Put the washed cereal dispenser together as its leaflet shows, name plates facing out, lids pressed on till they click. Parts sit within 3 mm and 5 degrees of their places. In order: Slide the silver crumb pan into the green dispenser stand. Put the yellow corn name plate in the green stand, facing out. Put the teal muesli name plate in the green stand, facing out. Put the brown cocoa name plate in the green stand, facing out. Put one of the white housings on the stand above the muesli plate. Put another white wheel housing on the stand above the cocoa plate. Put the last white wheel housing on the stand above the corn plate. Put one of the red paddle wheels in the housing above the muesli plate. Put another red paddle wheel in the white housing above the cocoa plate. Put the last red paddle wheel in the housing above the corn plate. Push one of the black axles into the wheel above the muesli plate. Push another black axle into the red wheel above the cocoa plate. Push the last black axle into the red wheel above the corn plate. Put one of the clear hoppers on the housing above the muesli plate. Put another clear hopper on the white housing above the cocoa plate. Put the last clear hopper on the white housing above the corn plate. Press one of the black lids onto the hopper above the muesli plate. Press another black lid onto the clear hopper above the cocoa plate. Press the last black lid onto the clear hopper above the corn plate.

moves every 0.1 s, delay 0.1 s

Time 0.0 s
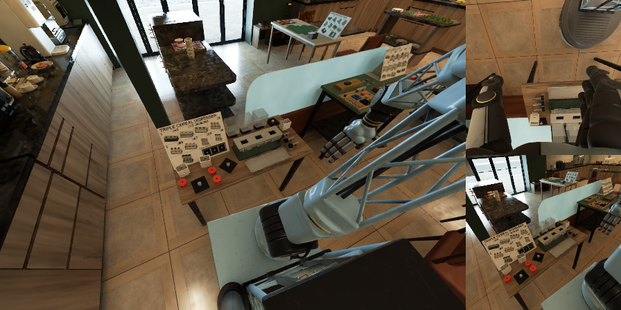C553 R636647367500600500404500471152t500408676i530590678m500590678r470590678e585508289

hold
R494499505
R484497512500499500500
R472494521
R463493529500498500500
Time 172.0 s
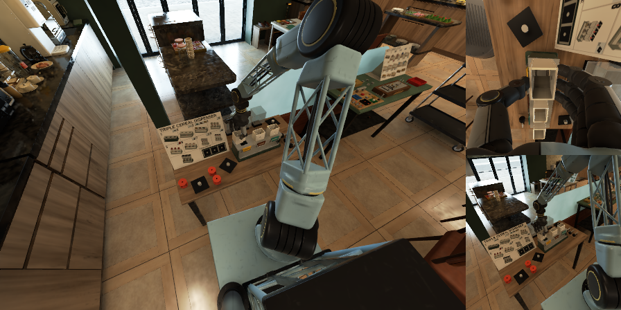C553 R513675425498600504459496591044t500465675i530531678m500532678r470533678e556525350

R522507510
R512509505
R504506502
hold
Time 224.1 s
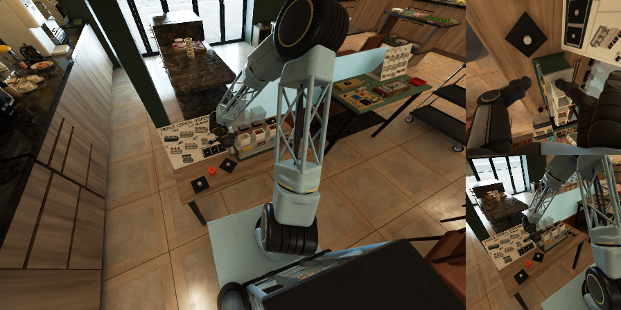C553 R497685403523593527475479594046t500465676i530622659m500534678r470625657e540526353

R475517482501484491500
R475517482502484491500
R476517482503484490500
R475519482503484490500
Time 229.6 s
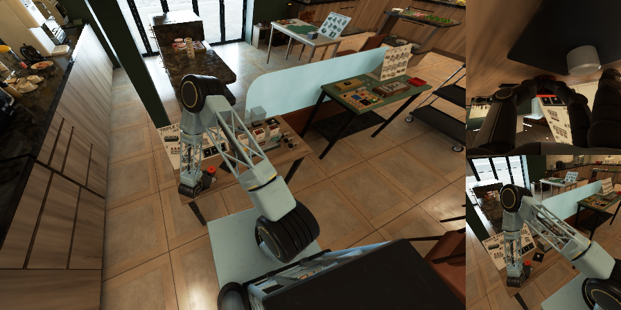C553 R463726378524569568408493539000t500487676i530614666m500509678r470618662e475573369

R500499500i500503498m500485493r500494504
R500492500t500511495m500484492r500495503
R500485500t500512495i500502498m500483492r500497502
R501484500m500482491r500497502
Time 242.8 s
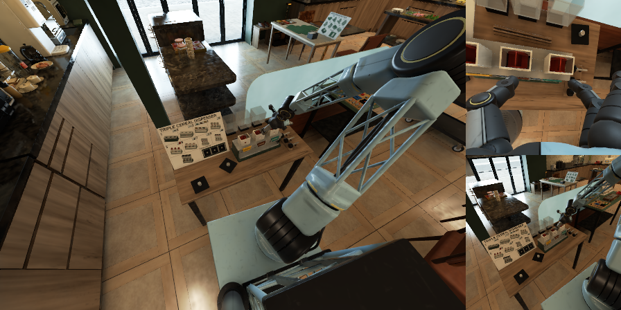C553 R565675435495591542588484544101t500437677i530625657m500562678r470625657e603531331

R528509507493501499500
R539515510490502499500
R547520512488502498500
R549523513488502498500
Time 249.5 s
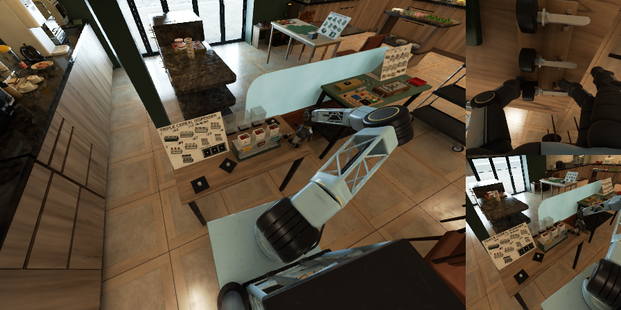C553 R626726447501600501582499557063t500454676i530597675m500540678r470598675e635592350

R502503499
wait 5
Rt500506500m500493499
Rt500499500m500499500
Rm500501500
Rt500499500
Rt500499500m500502500
Rt500499500
R502503499m500502500
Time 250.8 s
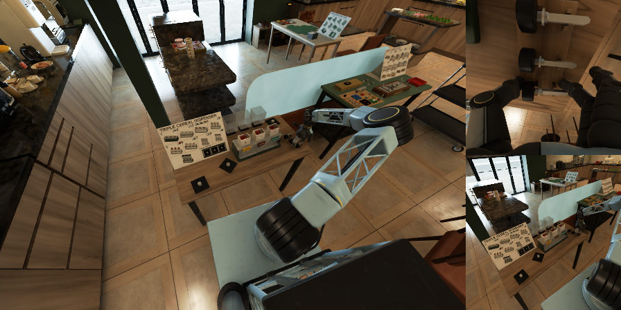C553 R627726447501600501581499558066t500452676i530595676m500541678r470595676e635592349

R502503499500499500500m500502500
R503503500500497500500
R505503500500496499500
R505502500500496499500
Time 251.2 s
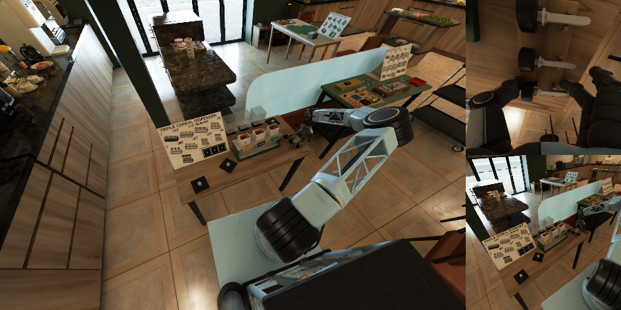C553 R627726447500600501580499560069t500451675i530595676m500543678r470595676e636593349

R505502500500497499500
R504503500501498499500t500501501
R503502500501498499500
hold
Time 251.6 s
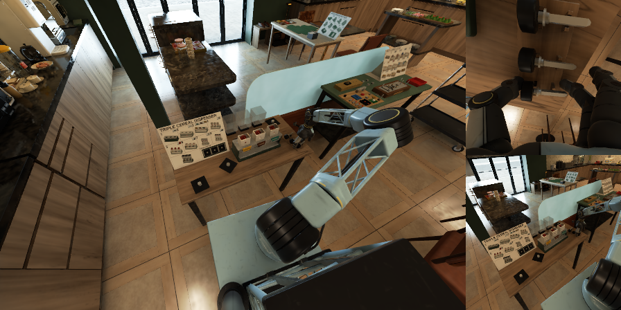C553 R629726447501600501578499563070t500450676i530595676m500543678r470595676e636594349

hold
Rt500503500
hold
hold
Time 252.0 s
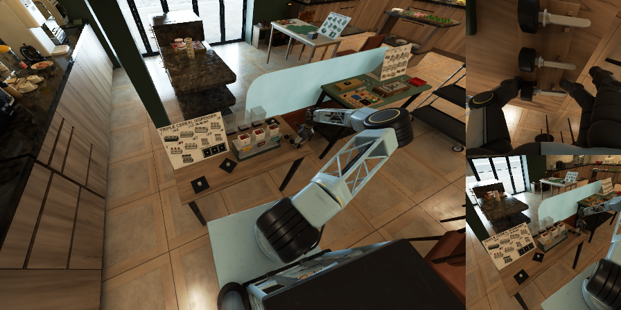C553 R629726447501600501577499564070t500450676i530595676m500543678r470595676e636594349

Rt500503500
Rt500504500
hold
Rt500505499
Rt500506499
Rt500489501i500530481m500497500r500529481
R500500500t500490501i500526485m500492499r500525485
R499496500t500491501i500518488r500518488
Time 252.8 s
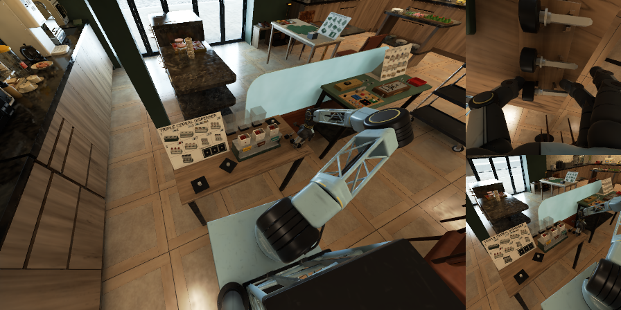C553 R629726447501600501577499564068t500452675i530601673m500542678r470601673e636594349

R499490500t500494500i500505496m500503500r500505496
R499481500t500495500i500504496m500517501r500504496
R500473500t500494500i500506495m500523501r500506495
R500471500m500518500
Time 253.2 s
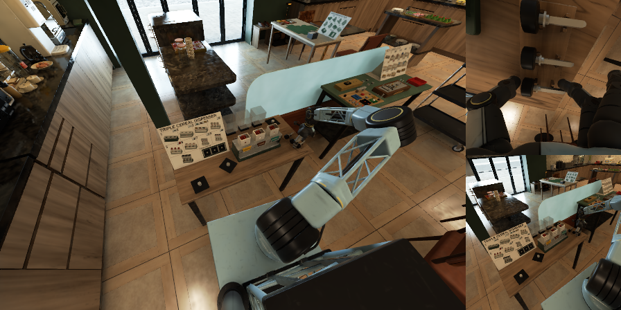C553 R629722447501600501577498564078t500442676i530621660m500543678r470621660e636591348

R500478500r500502498
R500487500
hold
R500498500
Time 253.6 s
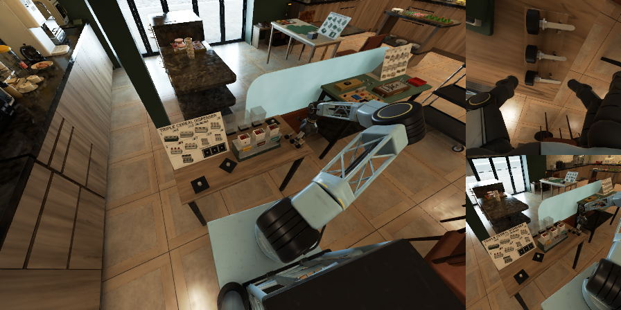C553 R629712447502600502577498564099t500438676i530625656m500560678r470624657e636585345

hold
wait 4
Rt500499500i500499501m500501500
Rt500493502i500492507m500507502
Rt500483502i500481514m500516502
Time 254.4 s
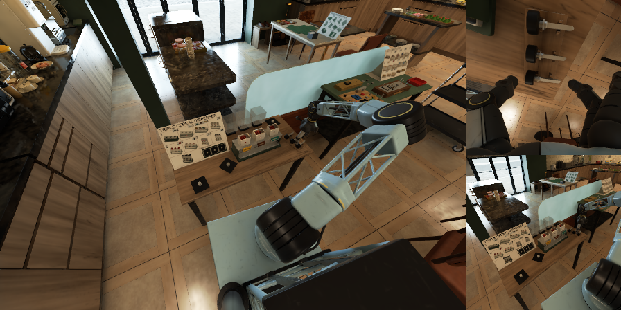C553 R629712447501600502577498564101t500437676i530625657m500561678r470624657e636585345

Rt500475500i500474517m500525500
Rt500476498i500474515m500517500
Rt500486498i500482509m500513499
Rt500493498m500507499
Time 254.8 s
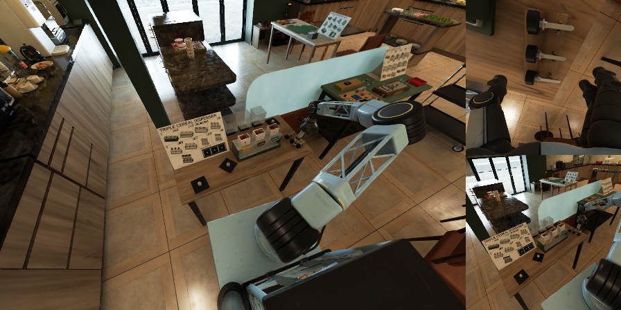C553 R629712447501600502577498564151t500411677i530597675m500585679r470624657e636585345

Rm500504499
hold
R499500500500498500500t500502500i500497500m500498500
R499499499499495498500t500506500i500493500m500494500
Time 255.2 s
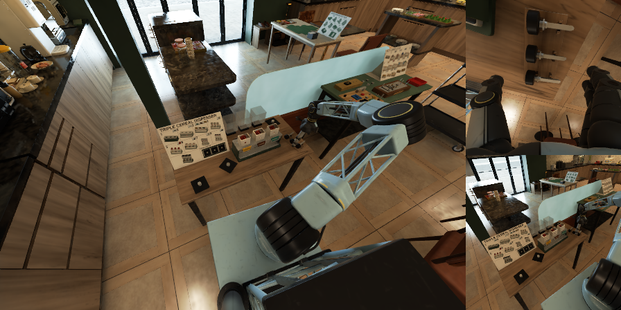C553 R629712447501600502577498564152t500408676i530591678m500590678r470624657e636585345

R498499498499491497500t500509500i500491500m500491500
R497497497499487495500t500510500i500490500m500490500
R497497497499484494500t500510500i500490500m500490500
R497496497500483493500t500508500i500490500m500490500
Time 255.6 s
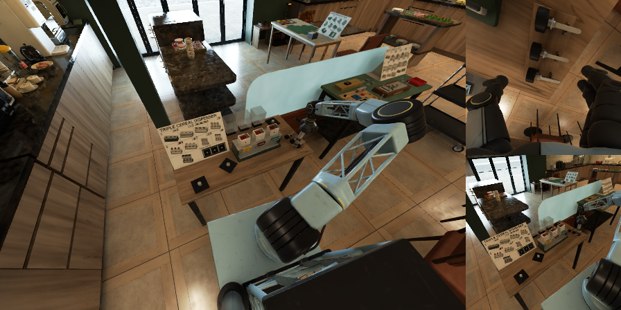C553 R628711446506600501566495575137t500419676i530579678m500579679r470625657e635584346

R497497497500483493500t500507499i500490499m500490499
R497497496500482494500t500506499i500489499m500490499
R497497496501482494500t500506500i500489500m500490500
R497497495501483494500t500507500i500489500m500490500
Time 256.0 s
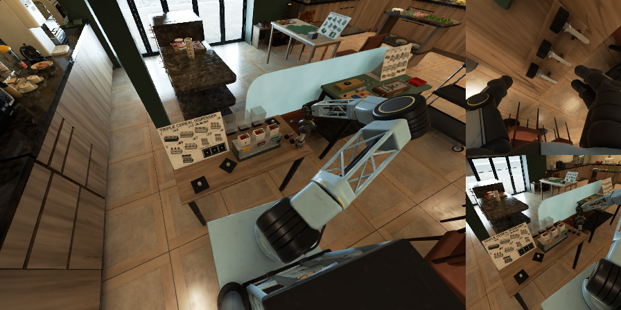C553 R627710444515599504544490589116t500427676i530566678m500566678r470625657e633580346

R497497495502483494500t500508500i500489500m500489500
R497498496502482494500t500509500i500489500m500488500
R498498496502482494500t500509500i500489500m500488500
R497500495503483494500t500509500i500488500m500488500
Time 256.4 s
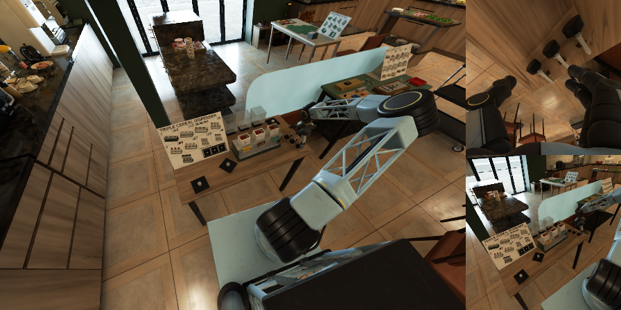C553 R626709443522597512518484597095t500435676i530552678m500553678r470625657e632574344

R498500496503483494500t500510500i500488500m500488500
R498500496503483495500t500510500i500488500m500489500
R498501495504483495500t500510500i500490500m500489500
R498502495504482495500t500510500i500495500m500495500
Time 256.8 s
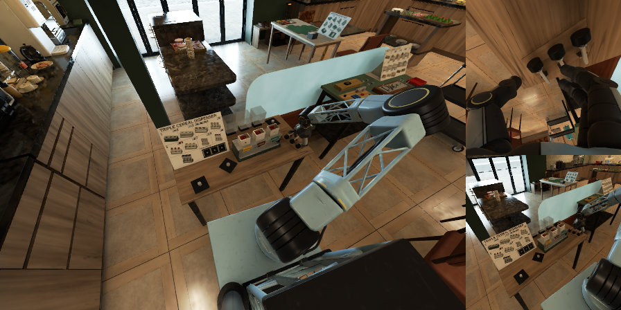C553 R626709441526594522492480598070t500446676i530539678m500539678r470625657e632570341

R498501495504482496500t500510500i500496500m500496500
R498501496504482496500t500511500i500498500
R499502495505483496500t500512500
R498502495505483497500t500504499i500496499m500495499r500499502
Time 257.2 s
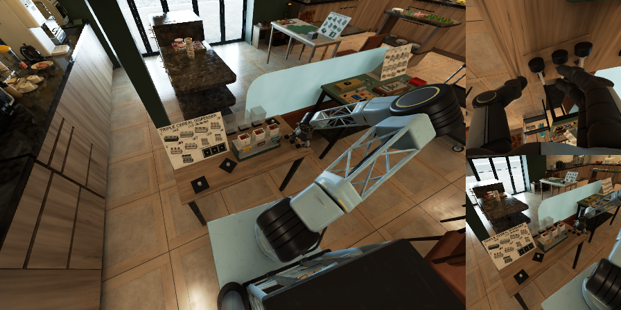C553 R625710440524591534465476590054t500457676i530534678m500534678r470625657e632567337

R498502496505484497500i500500501m500499500r500500501
R499504497504487498500t500502499i500501500e511505487
R499507497503490499500t500505499i500498500m500498500r500499501
R500507498502493499500t500500501i500501500m500501500r500500499
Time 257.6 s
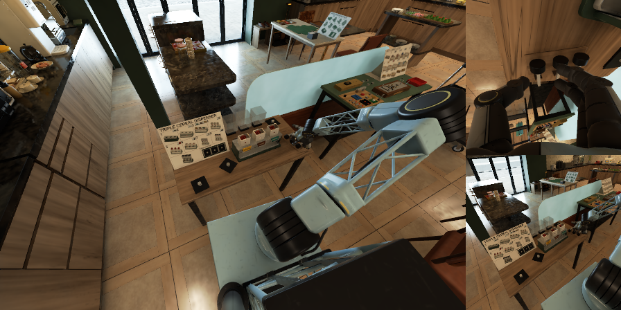C553 R624711438519588544446472579048t500461675i530533678m500532678r470624658e636567332

R500506499502496499500t500502500r500501498
Rr500503497
Rt500502500
hold
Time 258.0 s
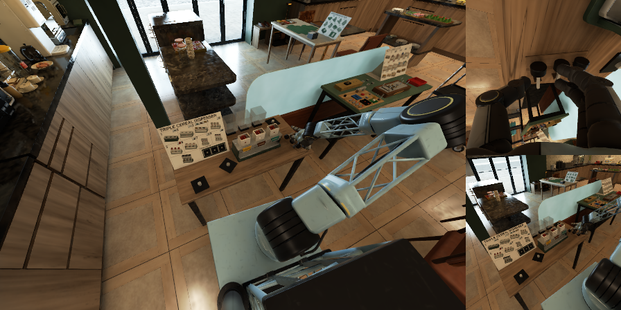C553 R624713438518587547441471576047t500463676i530533678m500533678r470621661e638570330

hold
Rr500505496
hold
Rr500502498
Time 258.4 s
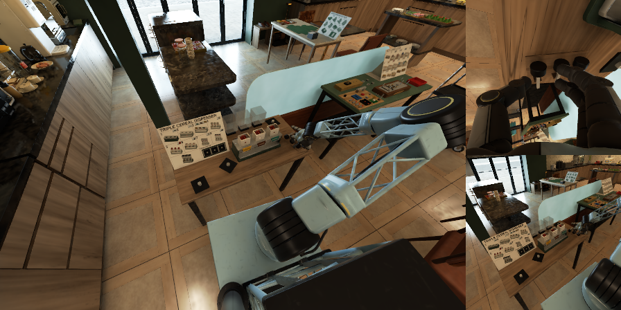C553 R624713438518586547441471576046t500464676i530534678m500533678r470624658e638570330

hold
hold
R501508499
R502516499500501500500
R502521499e509521502
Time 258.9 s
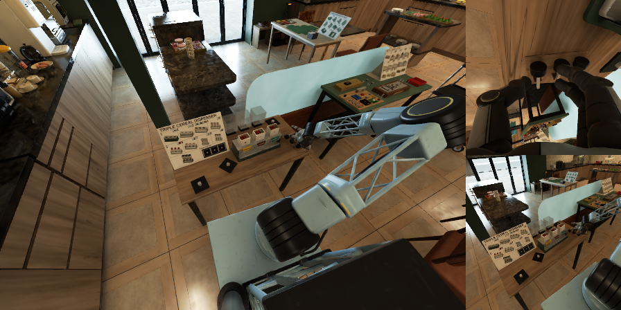C553 R624714438518586547441471576046t500464676i530534678m500533678r470625657e639571330

R501520500e509521502
R500515500e507516501
R500510500e504510501
Re502505500
